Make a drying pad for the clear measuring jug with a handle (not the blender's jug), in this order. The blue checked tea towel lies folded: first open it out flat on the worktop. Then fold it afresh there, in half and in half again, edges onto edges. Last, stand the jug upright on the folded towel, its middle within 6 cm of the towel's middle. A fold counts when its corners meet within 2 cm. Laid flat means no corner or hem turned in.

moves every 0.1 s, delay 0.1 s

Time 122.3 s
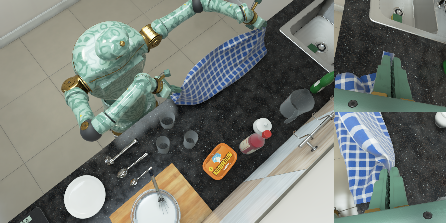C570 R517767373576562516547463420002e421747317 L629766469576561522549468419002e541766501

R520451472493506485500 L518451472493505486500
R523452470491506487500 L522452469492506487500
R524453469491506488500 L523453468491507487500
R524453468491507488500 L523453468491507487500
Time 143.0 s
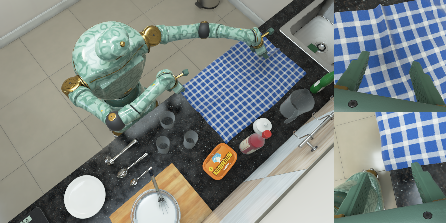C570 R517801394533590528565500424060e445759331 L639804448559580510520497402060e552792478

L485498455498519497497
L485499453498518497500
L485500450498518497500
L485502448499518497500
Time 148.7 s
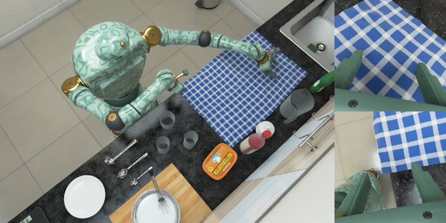C570 R517801394533590528564500424060e445759331 L657813428576563485480500402078e553797467

L504516509500497499500
L502516502
L503509496500501500500
L506503493500502500500
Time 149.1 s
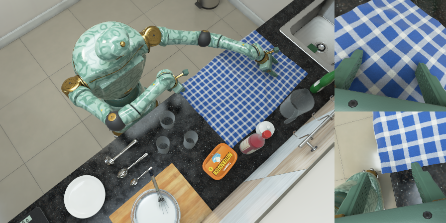C570 R517801394533590528564500424060e445759331 L660819432578561487484500401078e552799469

L509503490500503500500
L510503489
L509503489499503501500
L507500491
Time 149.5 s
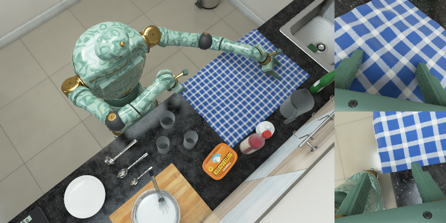C570 R517801394533590528564500424060e445759331 L663819428578561485480501402078e553797463

L499488500
L489475511499501500500
L480469524
L477473528
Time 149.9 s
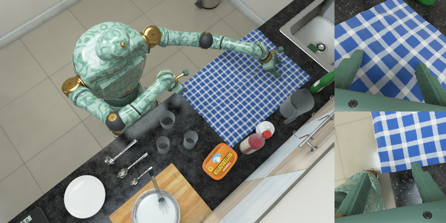C570 R517801394533590528564500424060e445759331 L661813430577561483479500402078e554795463

L484484518
hold
hold
L499499500
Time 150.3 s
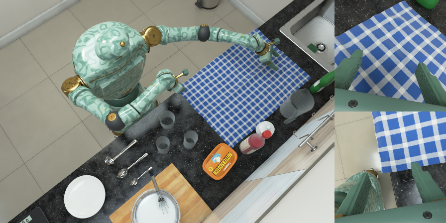C570 R517801394533590528564500424060e445759331 L656807436577561483478500402078e552795475

hold
R501500499 L500499502501499500497
R514504488500502499500 L503501507501492502500
R527507476501504499500 L506502513500485503497
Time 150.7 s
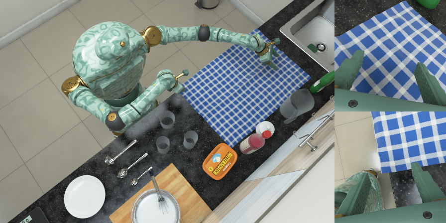C570 R518801393533590528564500423060e445759331 L657807437577562484480500402075e552795475

R534509470501505498500 L508502516500481503500
R535510469501505497500 L508502518501480502496
R535510470502505497500 L508502518501480500500
R535509470502505497500 L508502517501480498496
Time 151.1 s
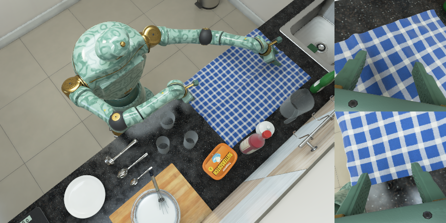C570 R532805381537589527559500419060e447763333 L660809443576565505507500400068e553794468

R535509469501505497500 L508502517501480497500
R535510470501505497500 L508502518501480496496
R534510471501505497500 L508502517501480495500
R533509472501505497500 L508502516501482495500
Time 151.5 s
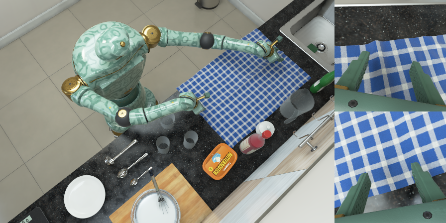C570 R547809369542587527554501416060e452768339 L663810451574561527534500406060e555791460

R521505481 L504501510501488496500
R508502493 L501499504501495498500
R501499499500501499500 L499498501
hold
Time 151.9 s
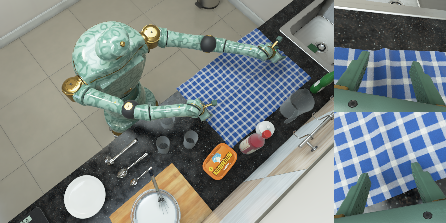C570 R554811363544586527551501414060e458771350 L665810454572558539547500412060e555786451

hold
R503512498500500498500 L501514500
R505523496501500497500 L502525500
R504524496 L502525500
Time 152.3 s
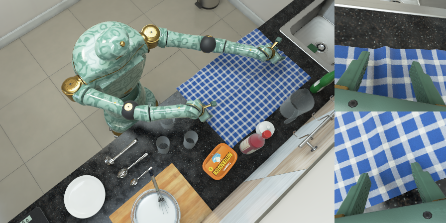C570 R555815362546585527550500414060e458772349 L665814454572558539547500412060e555786450

R501515499501500499500 L501515499
R499506501 L499506501
hold
R500506501500500501497
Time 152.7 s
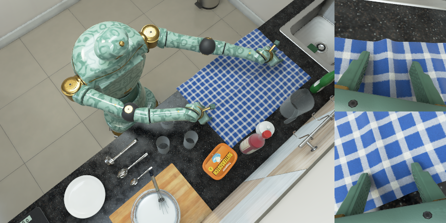C570 R556819361548583528551500414060e457777348 L665819454573557539547500412060e555787447

R500506501500500501490
hold
R501506500501500502509
hold
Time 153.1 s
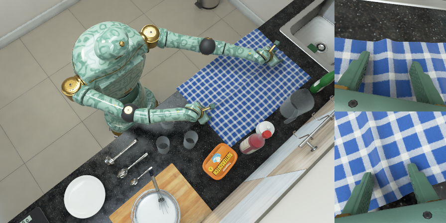C570 R555819361548583528551499414051e457777347 L665819454573557539547501412060e555787447

hold
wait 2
R500504500 L501503500
R500503500500500501490 L501502500499499501490
R500503500500500501490 L500502500499500501490
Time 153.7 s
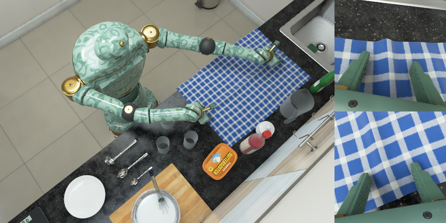C570 R555819361548583528551500414060e457777348 L665819454572557539547501412060e555787447

R499502500501500501490 L500502500499500500490
R499502500501500501490 L499502500499500500490
R499503500501500501490 L499502499499500500490
R498503500500500501490 L499502500499500501490
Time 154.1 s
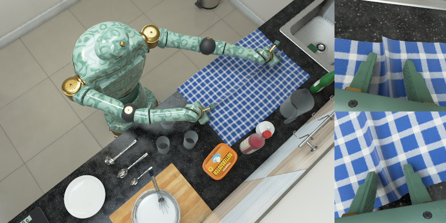C570 R556819361548583528551500414040e457777347 L665819454572557539548501412040e555788448

R498502500500500501490 L499502500499500501490
R498502500500500501490 L499502499499500500490
R499502500500500501490 L499502499499500500490
R500503501500500501490 L500502500499500501490
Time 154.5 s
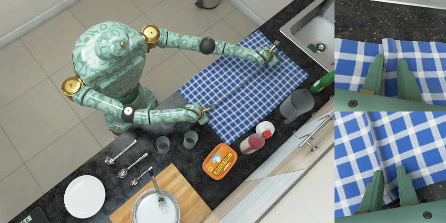C570 R555819361548583528551500414020e457777346 L665819454572557539548500412021e555789450

R501501501500500501494 L501500501500500501492
R499493503500500501495 L499492501500500500494
R498483504 L497483502
R496476504 L495476503
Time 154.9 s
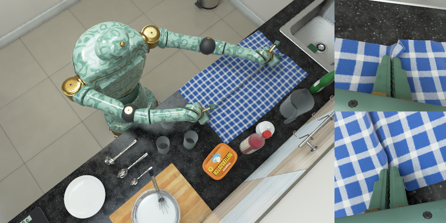C570 R555818361547584528551500414003e457776347 L665818454572557539547500412002e555789450

R495476504 L495476502
R497485502 L497485501
hold
L499499501
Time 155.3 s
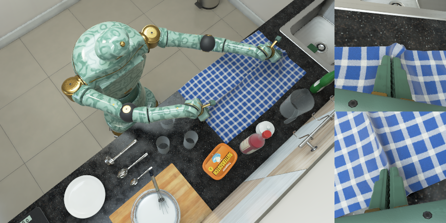C570 R554810362547584528551500414002e456771346 L663809454572557539547500412002e555789454

hold
hold
hold
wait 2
R490479501499499499500 L491479501497499499500
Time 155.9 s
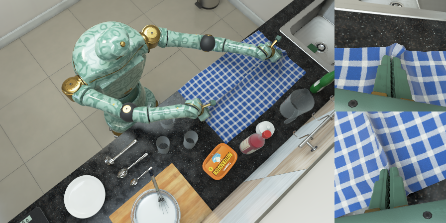C570 R554810362547584528551500414002e456771346 L663809454572557539548500412002e555789454

R481458501498497498500 L481458502495498498500
R476446500497496497500 L475446504494498497500
R476447501497496497500 L476447504494498497500
R477448501497497497500 L478449504494498497500
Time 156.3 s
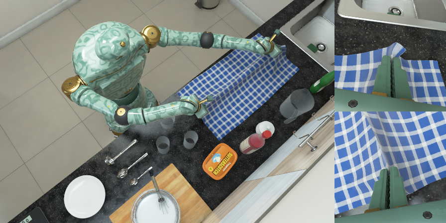C570 R548796363548583527553497416002e451763339 L657796455573558537549493413002e555790461

R477448501497497497500 L477449503493497497500
R476448501497496497500 L476447504493497497500
R477449500497496497500 L477447503493498497500
R483452494495497496500 L483450497492499495500
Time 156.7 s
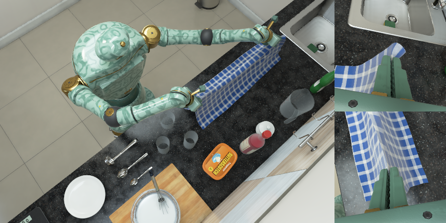C570 R539775363551582526557490418002e443751334 L648775455575558534551483416002e555787462

R491457487494498493500 L490455489490501492500
R504471477494500490500 L503470478489504490500
R515488470493503488500 L514487471489506488500
R523498466493504487500 L522498466489507487500
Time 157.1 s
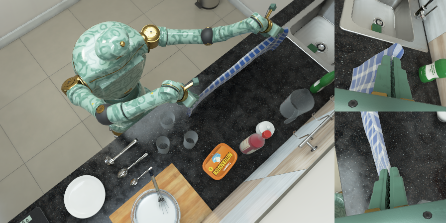C570 R535757358558578521557478421002e438743333 L644757451581554524547466418002e556781459

R524502467493504487500 L523502467489508486500
R518508473493504489500 L518507473489508489500
R510514484493504491500 L510514484489508493500
R497522502493503497500 L497523501490507501500
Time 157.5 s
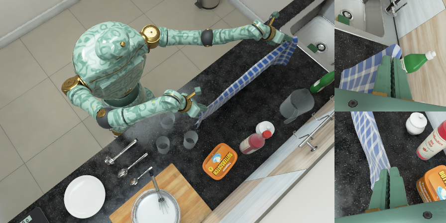C570 R544758344572569510548461421002e438747330 L653758438591541508531447421002e556784458

R485528518494503502500 L485529517492506507500
R479531526495502504500e492502490 L479531526493505511500
R478532526495502505500e495502493 L479532527493505512500
R479533524496502506500 L479534526493505512500
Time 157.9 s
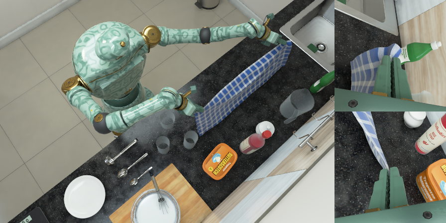C570 R540769349573569501545454423002e434749325 L649769442588547495528439426002e554792470

R479532525496502506500 L479533526494505512500
R478532526495502505500 L478533526494505513500
R478531525495502505500 L478532526493504513500
R479531525495502506500 L478532526493504512500
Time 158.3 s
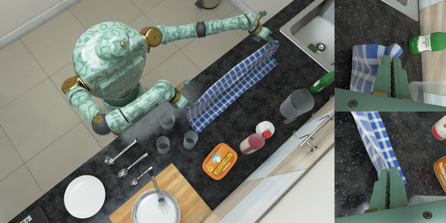C570 R532783359567574494546452425002e433748325 L641783452579560484533437430002e548798484

R479532525495502506500 L479532527493505512500
R479532526495502505500 L479533527494505512500
R479532525495502505500 L479533526494505512500
R479532525495502506500 L479533526493505512500
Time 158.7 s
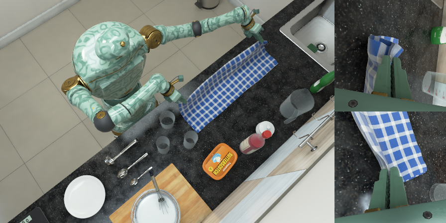C570 R523797370562578487547450427002e436747328 L632796463567569472539435434002e542807491

R479532525496502506500 L479533526493504512500e490517502
R479532525496502505500 L479533526493504512500e490515503
R479530525495502505500 L479531526494505511500e490512505
R480522523496501504500 L480523524496504508500
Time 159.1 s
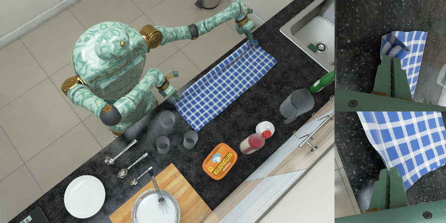C570 R514810380556581480549449429002e442747335 L623810473553575460545435439002e538815492

R483512520498500502517 L483514521497502505517
R488503512500500501500 L488504513
R494496506500500501521 L494496506500500501533
R498493503 L497493503501500501500
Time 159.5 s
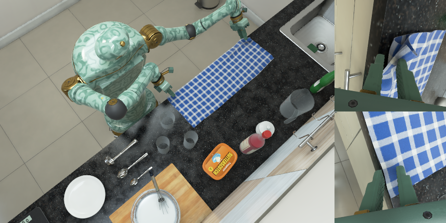C570 R508817388553582476550448430019e446747341 L616817481546576454548435441019e534818494

R498491503500500500500 L497492503
R494486506 L494487506
R491482509 L491481509
R490479511 L490479512
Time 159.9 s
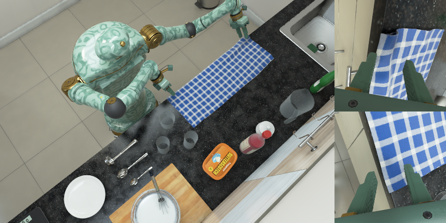C570 R506813389552582476550448430041e445745342 L615813482546577455548436440040e534816497

R491480511 L491480511
R494488507 L494487507
hold
hold
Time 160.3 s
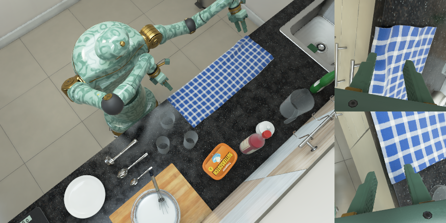C570 R503805393552582476550448430041e444740344 L612805486546577455548436440040e533812501

hold
R497488491495495502500 L503494496504499500500
R494477482490489505500 L507489492508498500500
R493472477488486506500 L508486490510498500500
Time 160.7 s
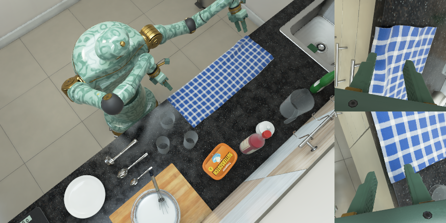C570 R503804392552582476552447433041e443739344 L612805486546578457549437439040e534811501

R493473477488486507500 L508487490510498500500
R494473478488487507500 L509488490510497500500
R494475477489487507503 L509489490509497500503
R494478475489487507500 L509489490509498501500
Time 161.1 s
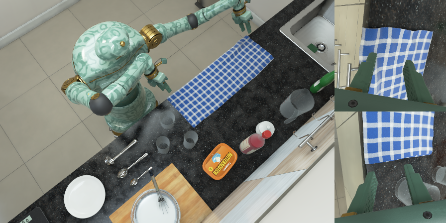C570 R500793382549582471569443455041e433730340 L616800482547583470552447432040e537802502

R494481474489487507505 L509490489508499501508
R494484473489486507500 L510492488507499501500
R494488471489486507507 L511494488506499501516
R495493468489486508500 L511495488506499501500
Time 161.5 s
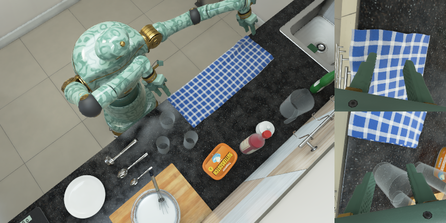C570 R498784372547582468581445479047e424726336 L620796477545587482554457428040e539791503

R496495467489486508507 L511496487505499501508
R495497466490487508500 L511497487504499501500
R495499466490487508506 L512498488503499501508
R495499466490486508500 L512498488503500502500
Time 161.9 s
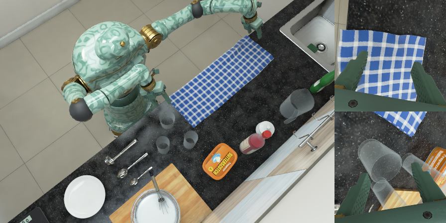C570 R496782358544582465589454504061e417725331 L625794472544589490557464426064e541776503

R495499466490486508507 L512499487504500502508
R495499466490486508500 L512498487504499502500
R495499466490486509507 L512498487503499502508
R495499466491486509500 L513498487503499501500
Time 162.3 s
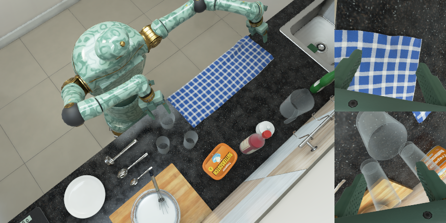C570 R494782343542582462590467528074e410726327 L631794467541591496559471425080e543760496

R496499466491486509507 L512498487504500501508
R496499466491486509500 L512498487504500502500
R495499466491487509507 L512498487504499502508
R495499466491487509500 L513498487504499501500
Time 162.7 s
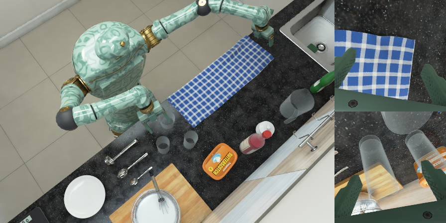C570 R493782329539583460585484550088e405727323 L636793462539592502560476423096e547753483

R495499468491487508500 L512498488504499501500
R497499480494492505500 L507499492
R498499493498497502500
hold
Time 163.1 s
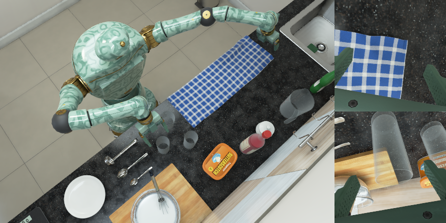C570 R491782316537582457576499564095e401728321 L641793457536593507561482423104e550753468

L500499502
hold
hold
R507514493
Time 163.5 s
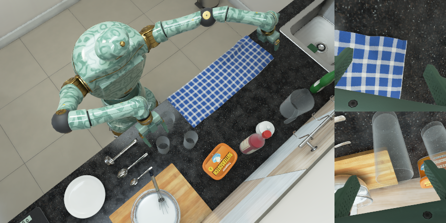C570 R491782316537582457576499565095e401728321 L641792457537593507561481423104e551753467

R513529485
R517537480
R515534481
R509521489
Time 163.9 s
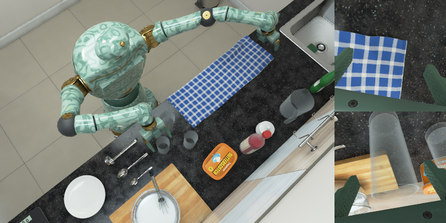C570 R496792311537582457576500565095e406733318 L641793457537593507561481423104e551753468

hold
hold
R499499501500500500468
hold
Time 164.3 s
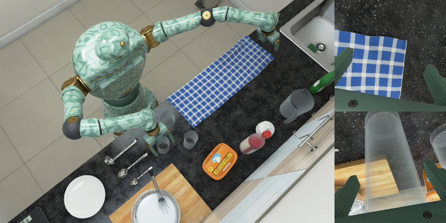C570 R498797308537582457576500565095e409736317 L641792457537593507561481423104e551753468

hold
hold
R499500500500500500490
R499499500500500500490
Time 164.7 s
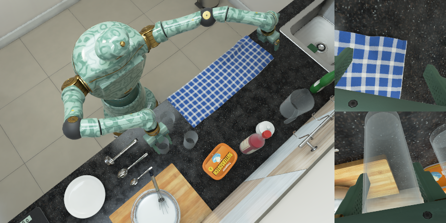C570 R498797308537582457576500565063e409736317 L641792457537593507561481423104e551753468

R499500500500500500490
hold
R500499499
R506495494
R513492487
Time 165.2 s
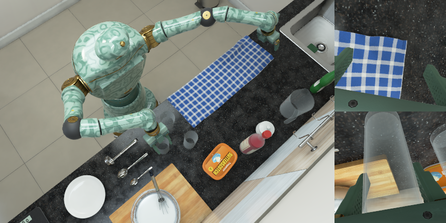C570 R498797308537582457576500565063e409736317 L641792457537593507561481423104e551753468

R520492482
R522495480
R517501484
R511505490499500499500
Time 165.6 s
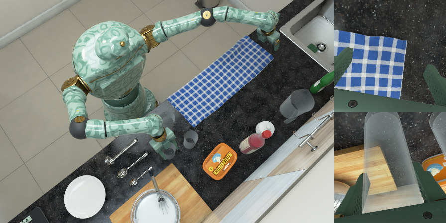C570 R506796300536583457576500565063e414739318 L641792457537593507561481423104e550753468

R505504496
R501501499500500499527
hold
R499500501500500500500
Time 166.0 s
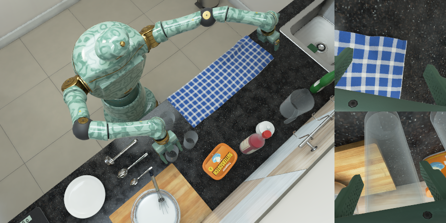C570 R508797298537582457576499565090e417741318 L641792457537593507561481423104e550753468

hold
R498496502
R491480510
R482464519
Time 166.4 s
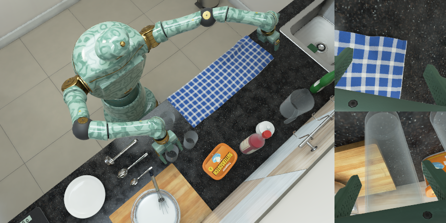C570 R508796299537582457576500565090e417741318 L641793457537593507561481423104e550753468

R474457524502502500500
R469461523505505500503
R465473518509509500500
R462486513511512500500
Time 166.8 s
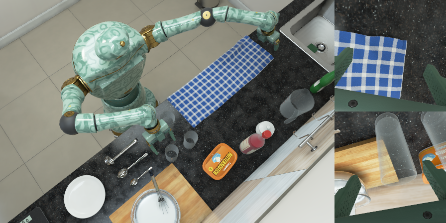C570 R497780308536584458579496561093e407731320 L641792457537593507561481423104e551753468

R461494509513514500500
R462497508513515501500
R462497507513516501500
R462497508512516501504
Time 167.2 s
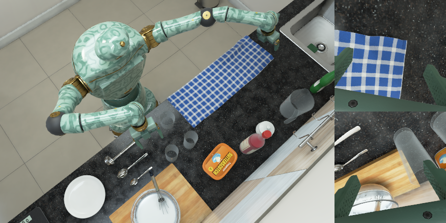C570 R482777312529590467590487542093e396729319 L641792457537593507561481423104e551753467

R462497508512516502500
R462498508512516503500
R462498507511516503500e476507495
R461498507511517503503e477513491
